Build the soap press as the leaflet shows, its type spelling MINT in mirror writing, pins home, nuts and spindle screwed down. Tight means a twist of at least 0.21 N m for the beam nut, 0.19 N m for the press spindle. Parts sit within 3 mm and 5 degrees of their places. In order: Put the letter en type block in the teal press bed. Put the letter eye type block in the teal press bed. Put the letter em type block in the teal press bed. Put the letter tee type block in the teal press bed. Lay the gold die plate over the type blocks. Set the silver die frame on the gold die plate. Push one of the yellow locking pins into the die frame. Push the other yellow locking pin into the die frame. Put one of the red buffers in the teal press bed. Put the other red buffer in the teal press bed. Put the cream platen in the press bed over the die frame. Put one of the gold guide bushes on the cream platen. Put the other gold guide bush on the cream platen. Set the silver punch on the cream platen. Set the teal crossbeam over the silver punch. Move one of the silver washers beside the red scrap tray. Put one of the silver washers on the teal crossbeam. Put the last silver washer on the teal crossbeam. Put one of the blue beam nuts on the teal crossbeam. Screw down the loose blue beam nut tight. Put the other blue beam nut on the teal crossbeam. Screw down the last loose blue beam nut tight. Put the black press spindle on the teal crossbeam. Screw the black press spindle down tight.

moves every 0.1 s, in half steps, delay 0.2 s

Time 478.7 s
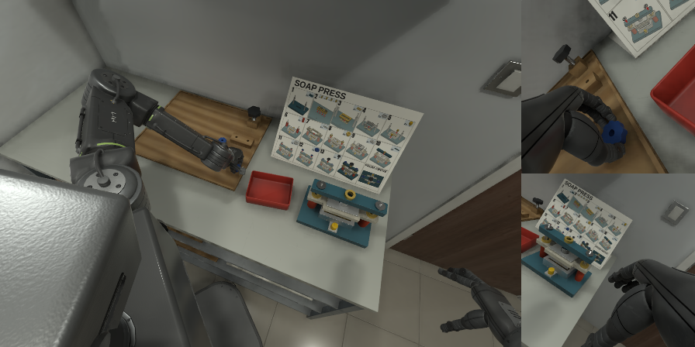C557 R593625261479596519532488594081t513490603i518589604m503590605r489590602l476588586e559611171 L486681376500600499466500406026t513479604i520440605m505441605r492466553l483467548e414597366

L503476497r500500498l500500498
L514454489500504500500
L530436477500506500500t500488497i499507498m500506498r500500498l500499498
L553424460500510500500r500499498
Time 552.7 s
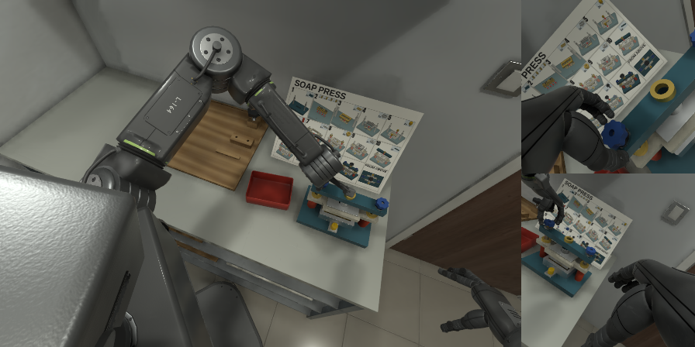C557 R593625261479596519532488594081t513490603i518589604m503590605r489590602l476588586e559610171 L551644339500600498456498410044t513489605i520432605m505433606r492466555l482467550e480568358

L497494500504472499500t500488500i500512500m500513500e532462444
L497496500503542500500t500489500i500511500m500506500
L494500500500596500500t500500499i500501500e445494547
L496500498499630501500t501492498i499503499m500505498r500500499e409534595
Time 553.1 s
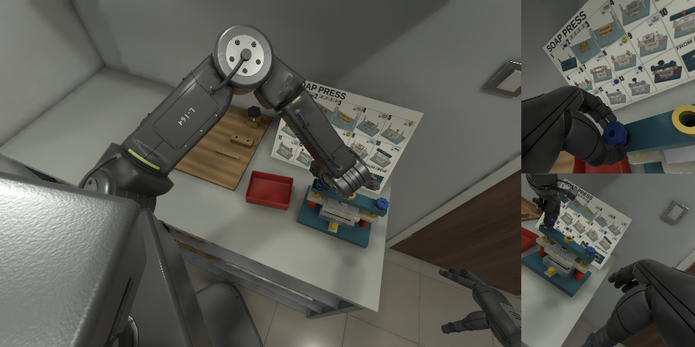C557 R594625261479596519532488594081t513490603i518589604m503590605r489590602l476588586e559610171 L551644339500600501498501400028t512482605i520441606m506441607r492466555l482467550e493558342

L494500497499646501500t501484495i499506497m500509496r500500498l500500498e381576624
L496500498499650499500t501478493i499511496m499511495r500500497l501500498e368610626
L497498500500652497500t501480494m499512495e366608606
L496498501500652497500r500500498l501500498
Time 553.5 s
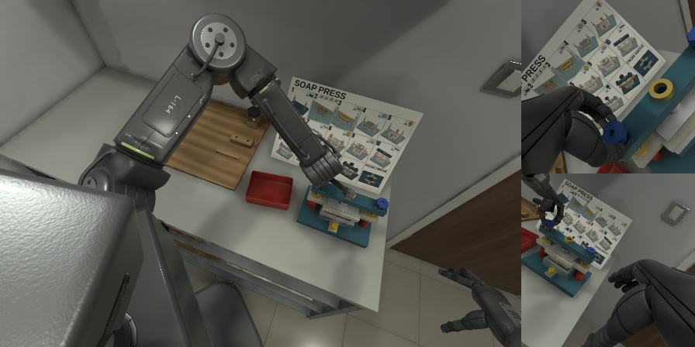C557 R593625261479596519532488594081t513490603i518589604m503590605r489590602l476588586e559610171 L551644338499600500437499422026t513480604i520441605m505441606r492466554l482467549e482560353

L494498500500650497500r500500498
L497498500499638496500r500500498l500500498
L499496499497628494500e468548519
L499496501497626494500t502482495i498512497r500500498l500500498e491580517
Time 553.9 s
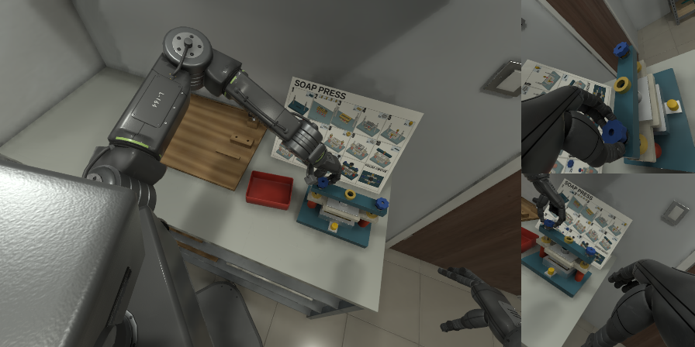C557 R593625261479596519532488594081t513490603i518589604m503590605r489590602l476588586e559610171 L550644339497600500400497492026t513479604i520441605m504441605r492466551l483467547e465573366

L499496501497632494500
L499498501496640496500
L499498499494648497500t500482495r499499498l500499499e575560481
L497498497492644497500
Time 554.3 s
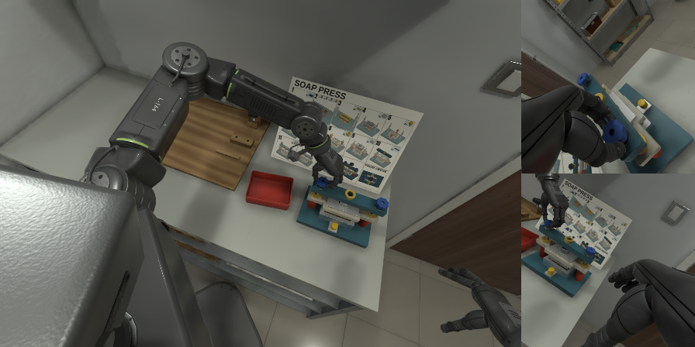C557 R593625261479596519532488594081t513490603i518589604m503590605r489590602l476588586e559610171 L551644339498600503418497556026t514479604i519440605m504442605r492467549l483467545e462581369

L496496498493634498500e600522460
Re501498504 L494496497493620498500t499484496i499511498m500510497r500499499e603486452
L496496498496584498500t500493499i500504500m500504499e583464457
L496496498497542500500t501500500i500499500m500499500r500500501
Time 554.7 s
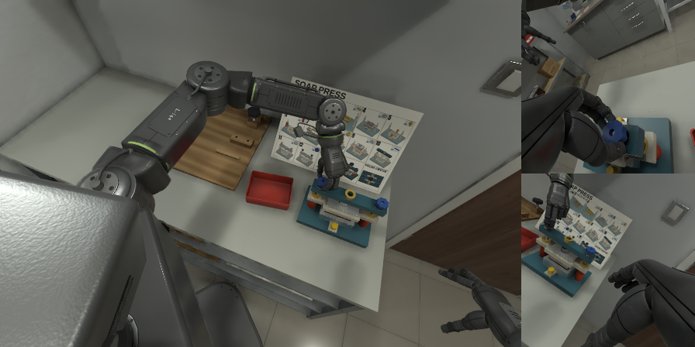C557 R594625261479596519532488594081t513490603i518589604m503590605r489590602l476588586e559611171 L551644339500600501478499598026t513479604i519441605m504442605r491466548l482466544e473589366

L497496500500480500500t502500500i500498500r500501501
L496498501500422500500t501501500i500498500m500498500e443480527
L496498501500380500500t501501500i500497500m500498500
L494498500500360500500t500504500i500495500m500495500e404452533
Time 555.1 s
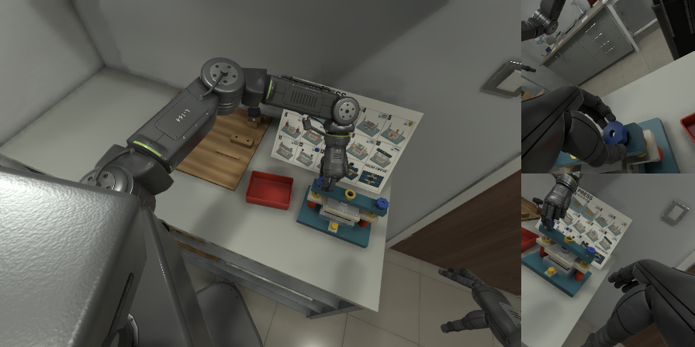C557 R593625261479596519532488594081t513490603i518589604m503590605r489590602l476588586e559610171 L551644339500600500497500600030t513482605i519439605m504440605r492466548l482466544e481585361

L496496498499356499500t499507500i500493500m501492500r500500502l500500502e419448522
L499496496499358496500m501493499r500499504l500501502
L500496494497372494500i500498500m501497500
L499492493496390493500r500500503l500501504e507384461
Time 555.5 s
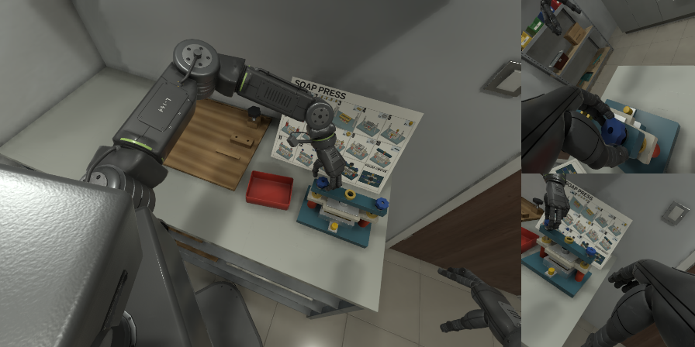C557 R593625261479596519532488594081t513490603i518589604m503590605r489590602l476588586e559610171 L550644339498600502432497573041t513487605i519433605m505433606r492466550l482466545e468578366

L496492493496406496500m500501500e517406459
L494494494497412497500r500500502e510454479
L494498494499402499500r500500502e506522506
L500496497502380496500l500500501e511570523
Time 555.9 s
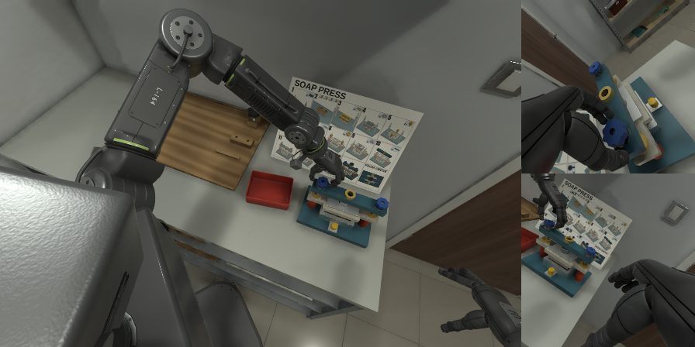C557 R593625261479596519532488594081t513490603i518589604m503590605r489590602l476588586e559610171 L550644339499600501402499522044t513489605i519432605m505432605r492466553l482468549e466563363

L503494503502362493500e534578515
L504490504503350492500
L503492503503348494500e599510459
L500496497503348497500e622462422
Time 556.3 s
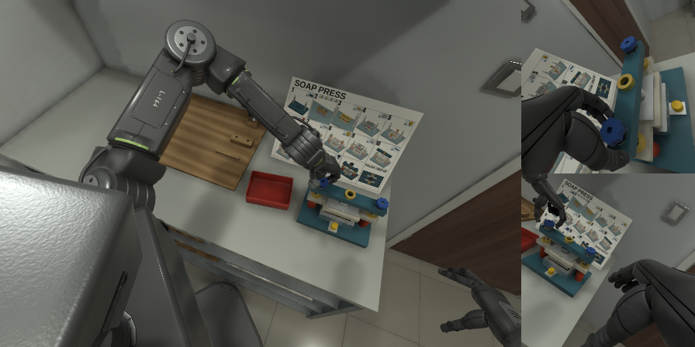C557 R593625261479596519532488594081t513490603i518589604m503590605r489590602l476588586e559610171 L550644339498600500408498461044t513489605i519432605m505432605r492466555l482468550e468568364

L499498496503348500500e630430390
L497496497504350502500t500498500i501501500m500502500e625422370
L499494499506386500500t500493500i501507500m500507500e593436386
L499492499504434499500t500488500i500512500m500512500e557456421
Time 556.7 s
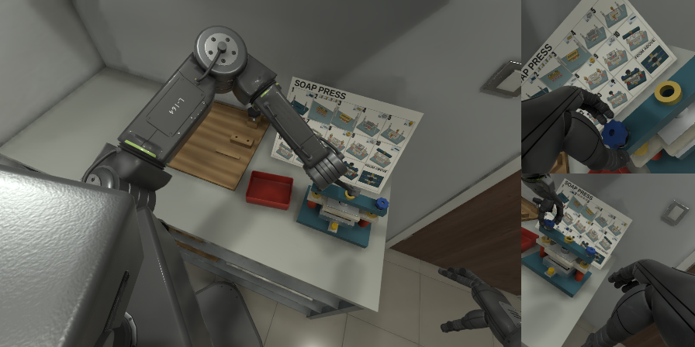C557 R593625261479596519532488594081t513490603i518589604m503590605r489590602l476588586e559610171 L550645339499600498465498406044t513489605i519432605m505432605r492466555l482468550e483566356

Lt500489500i500512500m500512500e528476457
L496496501t500498500i500502500m500501500
Lt501492498i499503499m500502498r500500499l501499499
Lt502483495i499506498m500506497r500500497l501500498
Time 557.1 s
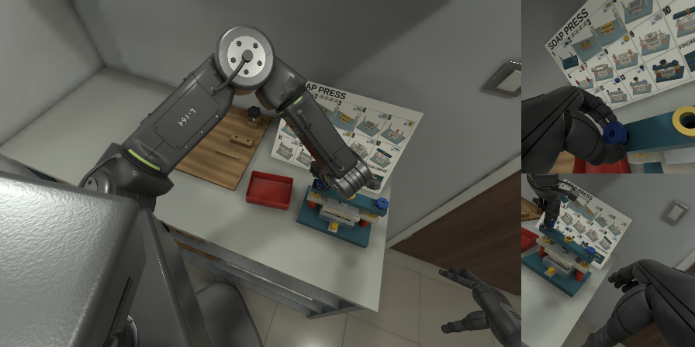C557 R593625261479596519532488594081t513490603i518589604m503590605r489590602l476588586e559610171 L551644339500600500503500400028t512482605i520441606m505441606r492466555l482468550e494558342

Lt502479493i499508497m500508496l501500498
Lt502480494m500508497l501500498
L497498503500504500500t502479494i498511497m499510497r500500498l501500498
L497498503500536500500r500500498l500500498
L497498503500580500500r500500498l500500498
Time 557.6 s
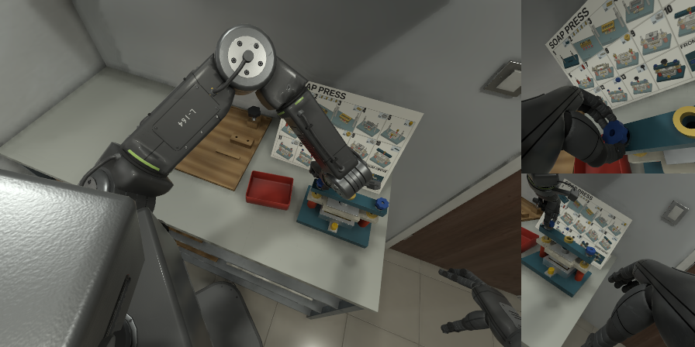C557 R593625261479596519532488594081t513490603i518589604m503590605r489590602l476588586e559610171 L551644338500600500503500400026t512480604i520441605m505442604r492466552l483467548e494557341

L497500500500620500500t503478493r500500498l500500498e422518580
L497500497500640500500e394556612
L497500497499650499500t502478493r500500498l500499498e372594627
L497498500499652499500e364606616
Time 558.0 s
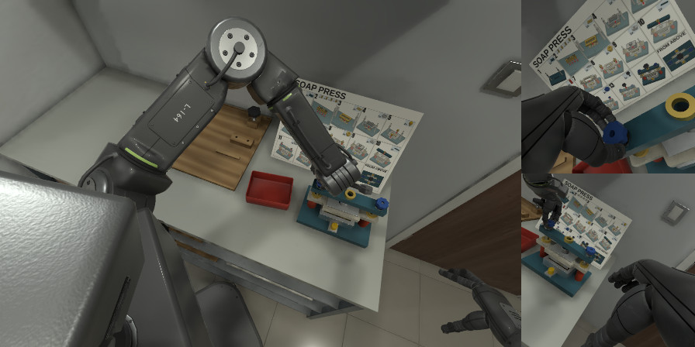C557 R593625261479596519532488594081t513490603i518589604m503590605r489590602l476588586e559610171 L551644339500600500472500404026t513480604i519442605m504443605r492466550l483467545e489556346

L497498500500652497500e375598589
L496500498500652497500m501510497r499499499l500499499
L496500498499644496500
L497500500499636496500t501480494i500512497e460546522
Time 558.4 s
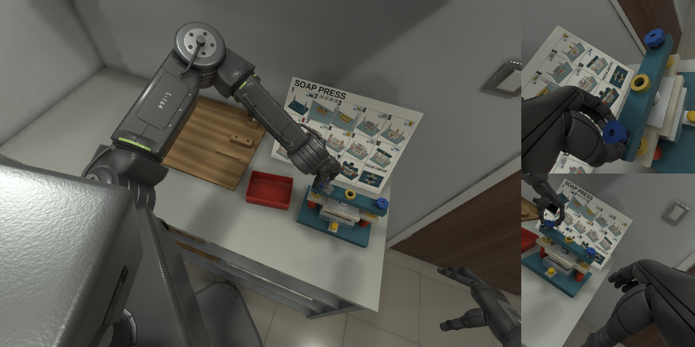C557 R593625262479596519532488594081t513490603i518589604m503590605r489590602l476588586e559610171 L551644339498600500411498454025t513480604i519441605m504442605r492466548l482466543e470570364

L500500500497630494500e477574519
L500498500497632494500r500499499l500499500
L500498500496638496500
L499498499494646497500
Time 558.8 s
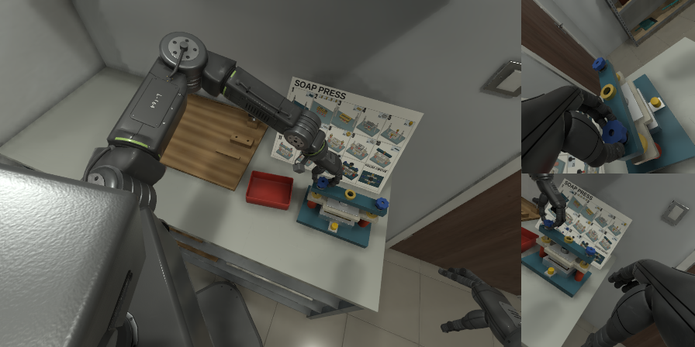C557 R593625261479596519532488594081t513490603i518589604m503590605r489590602l476588586e559610171 L551644339498600502404497526025t512479604i520441605m505442605r491465548l482465543e462577368

L497498497493646498500e586550474
L497498497493636498500e597528463
L496500496493622498500e601506456
L496500496494600500500t501487497i498508499m500507498e590474453
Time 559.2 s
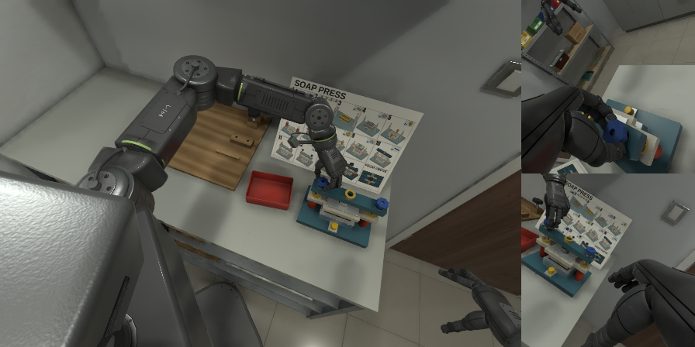C557 R593625261479596519532488594081t513490603i518589604m503590605r489590602l476588586e559610171 L551644339499600502447498585025t513479604i521441605m505442605r491464547l482465543e468589367

Lt500497500i500502500m500502500
L496498498500516500500t501500500i500499500m500499500e527472485
L496500501500456500500t501500500i501498500m500498500
L496500501500404500500t500501500i500497500m500497500e433470531
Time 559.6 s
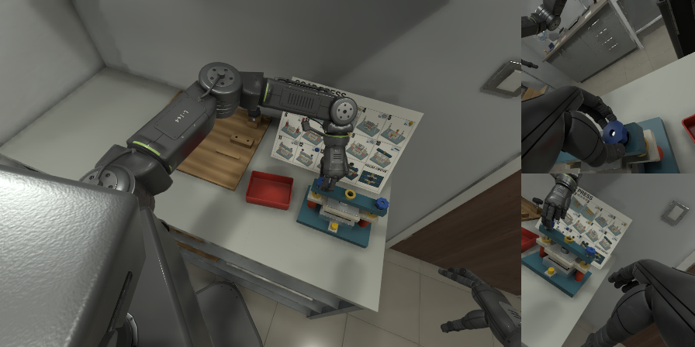C557 R593625261479596519532488594081t513490603i518589604m503590605r489590602l476588586e559610171 L551644339500600499501501600027t512481605i520441605m505442605r491464547l482465543e481587362

L496498501500370500500t500501500i500497500m500497500
L496496498499356499500t500507500i500493500m500493500r500500501l500500501
L496496496499356499500i500493500m500493500r500501505l500502504
L499496493497362497500i499496500m500496500r500501504l500501503
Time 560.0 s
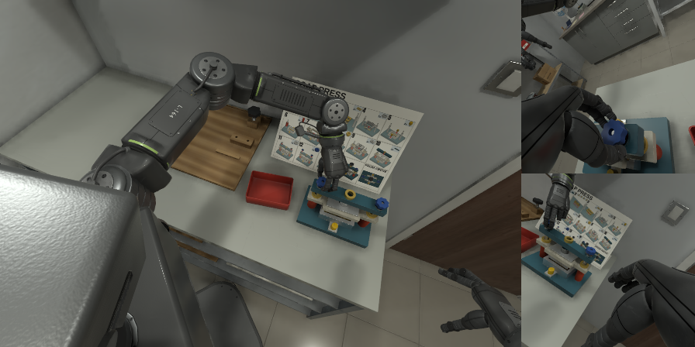C557 R593625261479596519532488594081t513490603i518589604m503590605r489590602l476588586e559610171 L551645339500600501467499594032t512482605i521438605m505438605r491464547l482465543e474583365

L499494493497380494500l501502504
L497494494497396494500r500502503l500500502e514388456
L494494494496410496500e515424466
L494496494497410497500r500501503l500500501e504486493
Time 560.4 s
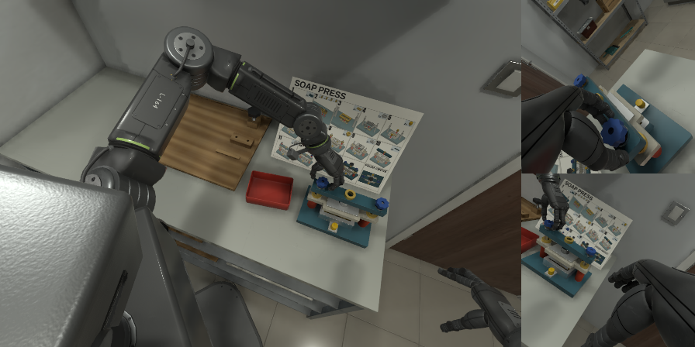C557 R593625261479596519532488594081t513490603i518589604m503590605r489590602l476588586e559610171 L551645339498600502411498546044t512489605i520432605m505432605r491465551l482466546e466570365

L496496496499394499500l500500501e502546517
L501496501502372496500e519574520
L504494504503356494500r500499501l501500501
L504492504504350493500e584524472
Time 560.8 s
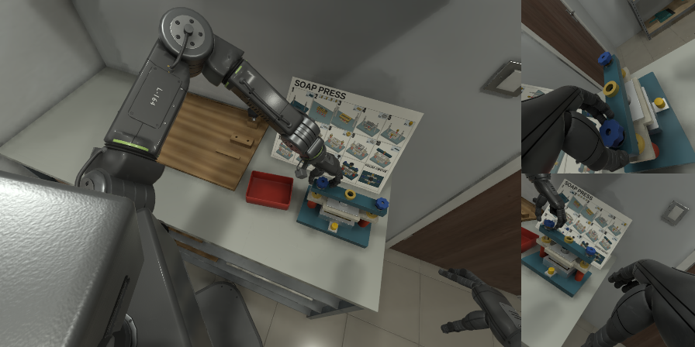C557 R593625261479596519532488594081t513490603i518589604m503590605r489590602l476588586e559610171 L550645338497600500400497498044t512489605i520432605m505433605r492467554l481466548e467563363

L501494499503348494500e610482439
L500496497503348497500l500501501e625446405
L497498497503348500500e629428377
L497494497504362502500t500496500i500504500m500504500e615430371
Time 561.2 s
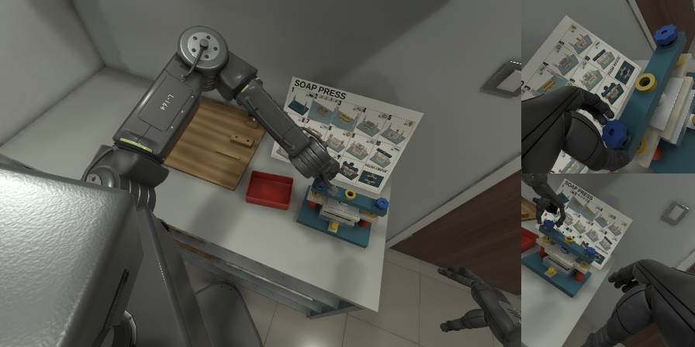C557 R593625261479596519532488594081t513490603i518589604m503590605r489590602l476588586e559610171 L551645339499600499430499429044t512489605i520432605m505433605r492466555l482466549e476569361

L496492498506404500500t500491500i500509500m500510500e579446397
L497492500504464499500t500488500i500512500m500512500e538462439
L496494501503536500500t500488500i500511500m500508500e490468487
L496498501500592500500t500499500i500501500m500502499e449490543
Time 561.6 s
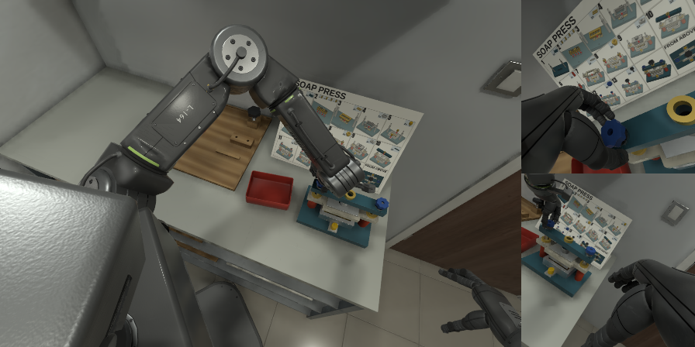C557 R594625261479596519532488594081t513490603i518589604m503590605r489590602l476588586e559610171 L551645338500600499495499400037t512486605i520436605m505437606r492466555l482467550e493559344

L496498498499628501500t501492497i499503498m500504497r500500499l500500499e411528593
L497500497499644501500t502483494i499507497m500507496r500500497l501500498e384570625
L497500497499650499500t501481493i499510497m500509496e367602630
L497498500500652497500t501483495m500510497l501499498e367608610
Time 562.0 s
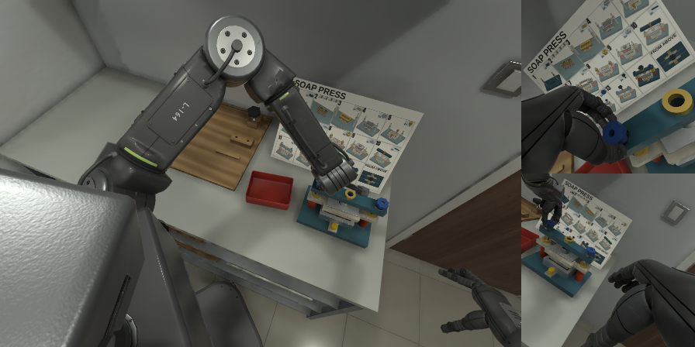C557 R593625261479596519532488594081t513490603i518589604m503590605r489590602l476588586e559610171 L551644338500600500465500406028t513481605i520440606m505441605r492466555l482467550e488556346

L496498501500652497500t502482495i498511498m500512497r500500498l501500498e379594582
L496498501500650497500r500500498l500500498
L496498501499642496500r500500498l500500498e440546530
L499498501499632493500e463558522
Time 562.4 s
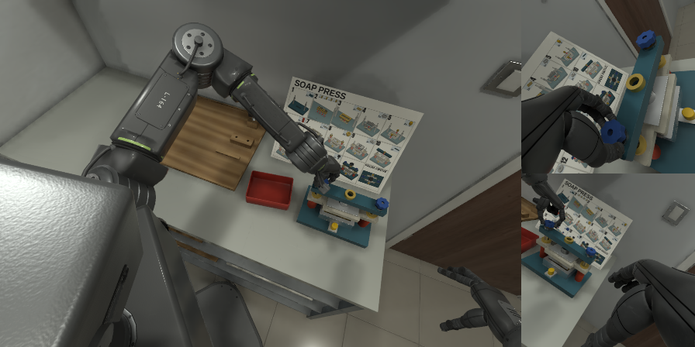C557 R593625262479596519532488594081t513490603i518589604m503590605r489590602l476588586e559610171 L550645338498600499408498461025t512479604i520441605m505441605r492466552l483467547e469571364

L500498503497630494500i499512497r500500498l500500498e485580517
L499498501497634494500
L499498499494642497500
L497498497493648498500t500482494r500499499l500499499e573558481
